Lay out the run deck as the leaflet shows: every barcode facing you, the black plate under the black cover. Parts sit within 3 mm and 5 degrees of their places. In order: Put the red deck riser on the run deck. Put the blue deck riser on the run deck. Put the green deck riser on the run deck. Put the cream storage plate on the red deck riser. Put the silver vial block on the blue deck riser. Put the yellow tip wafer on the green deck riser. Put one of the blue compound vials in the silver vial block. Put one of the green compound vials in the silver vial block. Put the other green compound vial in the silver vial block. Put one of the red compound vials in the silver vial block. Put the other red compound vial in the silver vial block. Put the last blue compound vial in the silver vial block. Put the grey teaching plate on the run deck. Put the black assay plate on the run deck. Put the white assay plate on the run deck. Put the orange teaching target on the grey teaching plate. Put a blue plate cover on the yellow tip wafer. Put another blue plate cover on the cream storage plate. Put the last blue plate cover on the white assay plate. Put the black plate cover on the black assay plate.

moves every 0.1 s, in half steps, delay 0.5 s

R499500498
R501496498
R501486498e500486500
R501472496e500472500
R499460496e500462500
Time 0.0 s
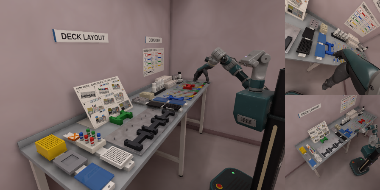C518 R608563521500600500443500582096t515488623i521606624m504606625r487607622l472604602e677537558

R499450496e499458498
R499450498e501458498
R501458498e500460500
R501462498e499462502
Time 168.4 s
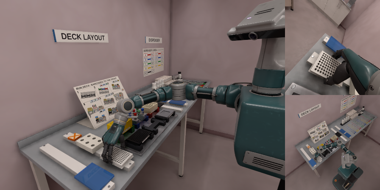C518 R466613384500600500446500416075t515501625i524591626m506592625r490540563l479540556e548558445

R499458496m500492499r500501498l500501498
R502470494
R501484496
Rt502522500r500501499l500501499
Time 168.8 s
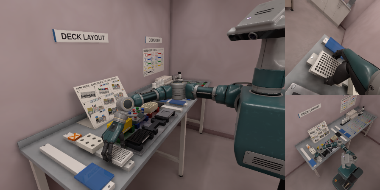C518 R466608384500600500446500416075t515501625i524590626m506591625r490540559l479540553e548556445

hold
hold
R506480502500502500500r499501499e505484504
R512458509500508500500e515470514
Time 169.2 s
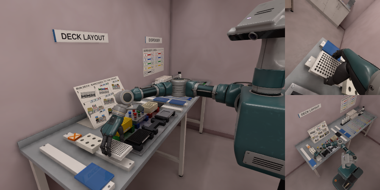C518 R466602384500600500446500416075t515501625i524590626m506591625r490541557l478541552e548553445

R530446535502526501500e539456538
R548448561502542501500e567450558
R559458580499554502500e588450565
R565472590500562500500e597456562
R564484592498564499500e596462551
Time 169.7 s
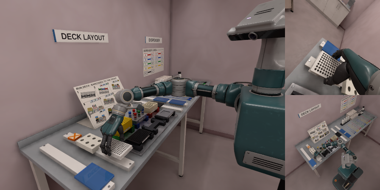C518 R466600384500600500446500416075t516501625i524590626m506591625r490542556l478542551e548552446

R562492592498564499500e596468543
R565500590501564498500
R566502591501564498500
R566508591501564498500
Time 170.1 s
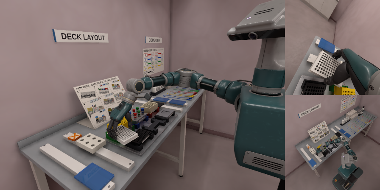C518 R476589399499600500420500440075t516501625i524590626m506591625r490543556l478542551e567539460

R566514593501564498500
R566522591501564498500e574510516
R565528588501562498500e567512512
R556542575502554499500e551520510
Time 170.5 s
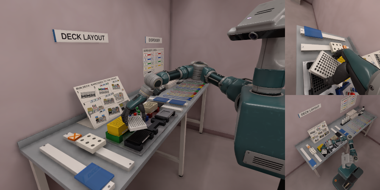C518 R489588418499600500402499478075t516501625i524590626m506591625r490543556l478542551e583534467

R544556558502542499500e533526507
R526552532501526498500e517522505
R513540512501512498500e507516504
R506522502
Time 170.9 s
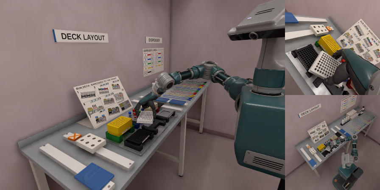C518 R505592441499600499405499531075t516501625i524590626m506591625r490543556l478542551e604536472

hold
hold
hold
hold
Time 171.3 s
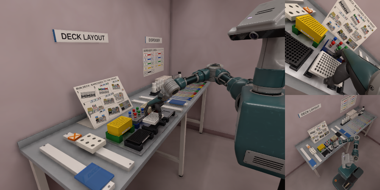C518 R512601452499600500416500555075t516501625i524590626m506591625r490543556l478542551e608540473

hold
R499496496
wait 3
R501510498
R501518498
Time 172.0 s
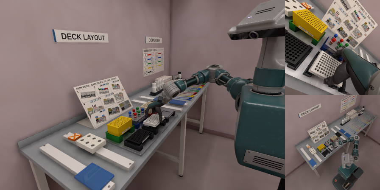C518 R513604452500600500417500556075t516501625i524590626m506591625r490543556l478542551e608541474

R501520498
R501516498t500521500
R501512498
R501508498
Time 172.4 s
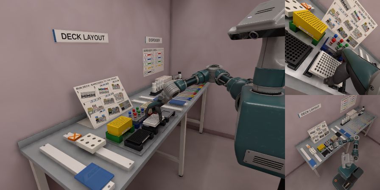C518 R513604452500600500417500556075t516501625i524590626m506591625r490543556l478542551e608541474

R501506496
R501506498
R501504498
R501502498
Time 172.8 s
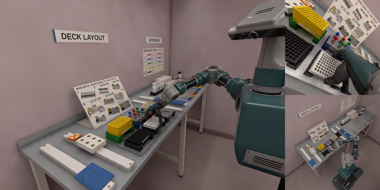C518 R513608452500600500417500556075t515501625i524590626m506591625r490543556l478542551e608543474

hold
hold
hold
Rt501511501i500493500m500496500
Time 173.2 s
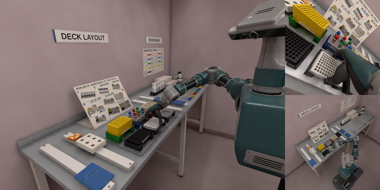C518 R513610452500600500417500556075t515500625i524590626m506591625r490543556l478542551e607543474

R503500497t500501500i500500501m500499500
Rt500499500i500501500m500501500
R501498496t500498500i500501500m500501500
R501486498t500498500i500502500m500502500
R501474498t500498500i500502500m500503500
R501466496t500492499i500508500m500511500r500500503l501498502
R499460496t500492499i500512499m500512500r500499504l500499503
R499444496t500494499m500509500r500498507l501498506e507472496
R501430498l500500504
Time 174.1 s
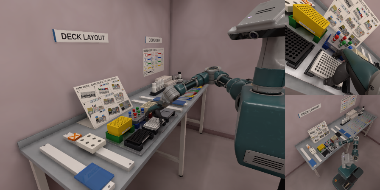C518 R513610452500600500417500556080t515498625i524592626m506593625r490543556l478542551e608543474

R501426498r500501503l500500502
R501432498t500499500r500500502l500500502
R501450498r500500502
R501468498
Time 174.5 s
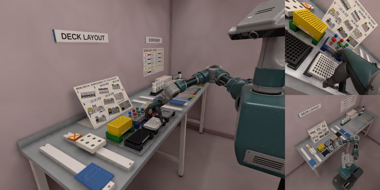C518 R513602452500600500417500556096t515489624i524604625m506604625r490542559l478541553e609539473

R501484496r500499501l501500501
Rr500499501
hold
Rl500499501
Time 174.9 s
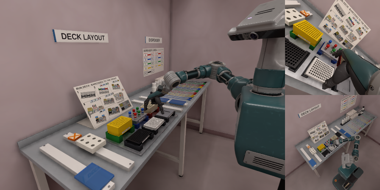C518 R513588452500600500417500556096t515488623i524605624m506606625r490541564l478540557e610535473

B501501500
B506506500
B516516500
R495500496 B527527500
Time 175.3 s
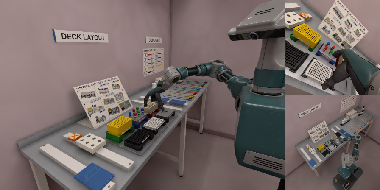C518 R513584452500600500417500556096t515488623i524605624m506606625r490540566l479540559e610534472

B535536501
B539540501
B540540501
B537537500
B531531500
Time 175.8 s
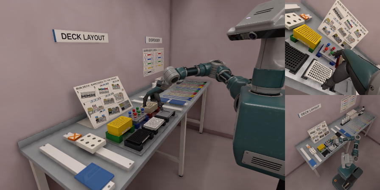C518 R510584451499600500417500556096t515488623i524605624m506606625r490540566l478539560e606534471

B521521500
R505496497501498502500 B510510500
hold
hold
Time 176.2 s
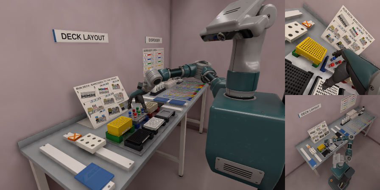C518 R486584446500600500417500555096t515488623i524605624m506606625r490540566l478539560e583534466

hold
R495502496
hold
hold
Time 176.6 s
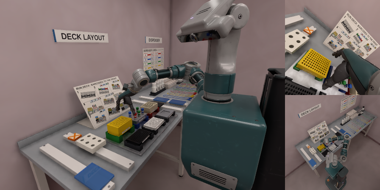C518 R472584442500600500416500555096t515488623i524605624m506606625r490540566l478539560e570534463

hold
hold
R483500493t500501500m500499500
R461504489500498500500t500502501i500498501m500497500
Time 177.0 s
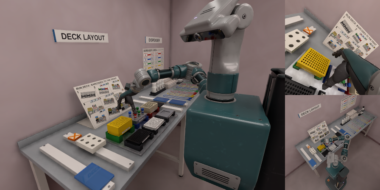C518 R473584443499600500416499555096t515488623i524605624m506606625r490540566l478539560e571534463

R436506483500496500500t500505501i500496501m500498500
R417506479500494500500i500496501m500498500
R397508476500494500500t500504501i500501500
R385510475500494500500t500508503i500501500m500496501r500501498l501501498e394494471
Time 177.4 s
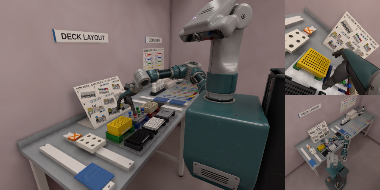C518 R473584443499600501416499555096t515488623i524605624m506606625r490540566l478539560e570534463

R383508474502492501500t500503500i500501499m500495500r500501500l501500500
R387506473501492502500t500501499r500500501
R391512474499494502500t500499499i500499499m500496500l500500501
R393518475499494502500t500503500i500497500m500495500
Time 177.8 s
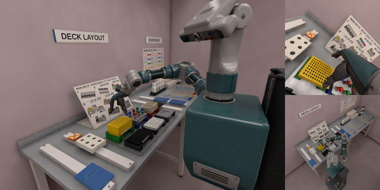C518 R460585440500600500415500553094t515492624i524599626m506604625r490540566l478539560e557533462

R395522475501494502500i500496500e408520442
R399526475501494502500t500504500i500496500m500496500
R413532478501494502500i500497500m500497500
R432538483t499500500i500501500m500499500
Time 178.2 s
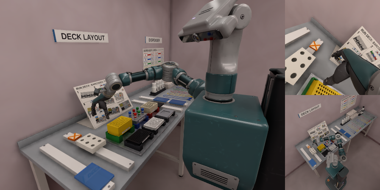C518 R432588434500600500412500547086t515497625i524599626m506598625r490540566l479539560e529534451

R459536489501498502500t500506500i500497500m500496499r500500498l500500499
R481530493t500501500i500499500m500499500r500500499l500499500
R494516498t500502500m500498500l501500500
Rt500498500i500499500m500501501r500500501l500500501
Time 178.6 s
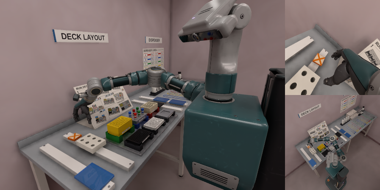C518 R412592429500600500410500544078t515500625i524594626m506594626r490540566l479539560e514537441

Rm500501500
hold
hold
hold
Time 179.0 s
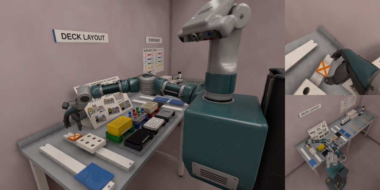C518 R401601427500600500409500542072t515504625i524592626m506590625r490540565l479539559e506545433

R503498497
hold
R503500497
hold
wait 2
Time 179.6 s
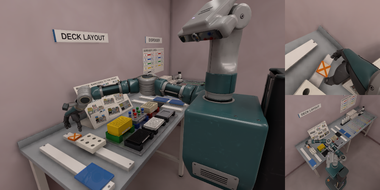C518 R401601427499600500409499542073t515503625i524591626m506591625r490540566l478539560e506545434

R502512499
R502528501
R502540501
R500542500
R500536500e495518495
R501526498t500501500i500499500m500497500e495512495
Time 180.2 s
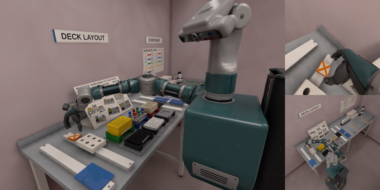C518 R401601427499600500409499542073t515503625i524591626m506591625r490540566l478539560e506545434

R501512498t500506500i500493500m500492500e497506495
R501506498t500510500i500490500m500488500
Rt500510500i500490500m500488500
Rt500509500i500489500m500490500
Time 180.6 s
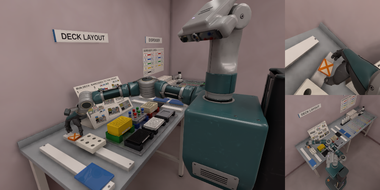C518 R401609428500600500409500542073t515503625i524591626m506591625r490540566l478539560e506549434

Rt500509500i500495500m500495500
Rt500497500i500495500m500500499
Rt500504499i500498499m500497499r500500499l501500499
Rt501511498i500494499m500493498r500500497l501500497
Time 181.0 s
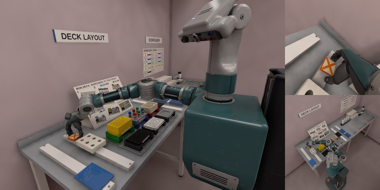C518 R401613428500600500409499542058t515509625i524583626m506581625r490540566l478539560e505550433

Rt501519497i499493498m500492498
R502498499t501517498i499493499r500500497l501500497
R502486499t501518498i499491499m500490498r500500497l501500497
R501472498r500500497
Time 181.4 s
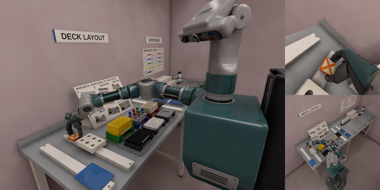C518 R401613428500600500409500542049t515512625i524577626m506577626r490540566l478539560e505550433

R501458496r500500497l500500498
R501454496t501519497r500501497l500500498
R501460496
R501472496r500501498l500501498
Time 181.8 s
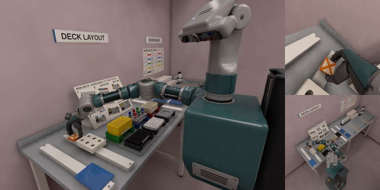C518 R401613428500600500409500542047t515514624i523576625m506576625r490540563l479539556e505550434

R501486496
hold
Rr500501499l500501499
hold
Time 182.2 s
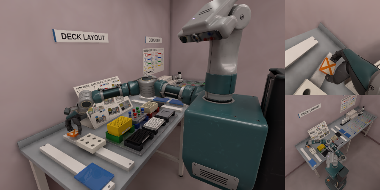C518 R401605428499600500409499542047t515513624i524575625m507575625r490540559l479539554e506547434

R502496499
R506480500500498500500r499501499l500501499
R516460502500494500500
R544446514502488499500e540464536
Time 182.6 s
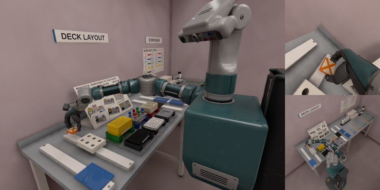C518 R401602428500600500409500542047t515513624i524575626m507575625r490542557l478541551e506545434

R574442526504480499500
R599450540506470502500
R613464548506464502500
R621478552506462502500
R621488550506462502500e628510562
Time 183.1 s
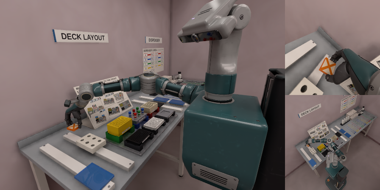C518 R404596428500600500408499539047t515513624i524575626m507575625r490542556l478542551e508543435

R623496550506462502500e631516550
R625498551505460504500e633522538
R625500553503460503500
R621500552503462503500
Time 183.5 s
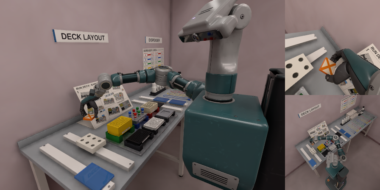C518 R429586440497600505401496514047t515513624i524575626m507575625r490542556l478542551e535538455

R621500550503462503500
R621498550505460504500
R621496550505460504500
R621496552503462505500
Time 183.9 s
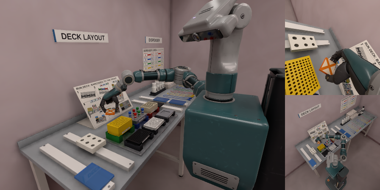C518 R455585452492599508401493485047t515513624i524575626m507575625r490542556l478542551e564542464

R621496552501462504500
R621498552501460504500
R621502552503462505500
R619510551501464504500
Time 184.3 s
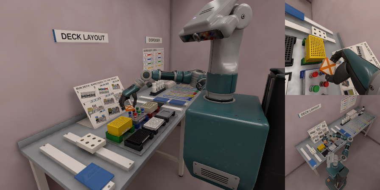C518 R481585464486599509410491457047t515513624i524575626m507575625r490542556l478542551e588548464

R612518547501466504500
R600528542501468504500
R586542534499472504500
R568552525499478502500
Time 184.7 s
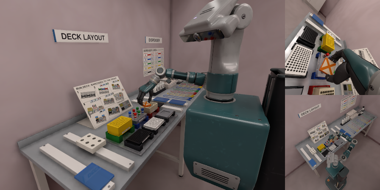C518 R506585475479598506426488434047t515513624i524575626m507575625r490542556l478542551e605552459

R541550515500486500500
R517540505
R504522499
hold
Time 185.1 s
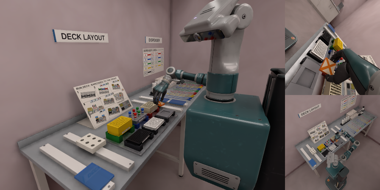C518 R528591485474597501444486418047t515513624i524575626m507575625r490542556l478542551e612553455

hold
hold
R499508498m499490497r500501500
R497516497
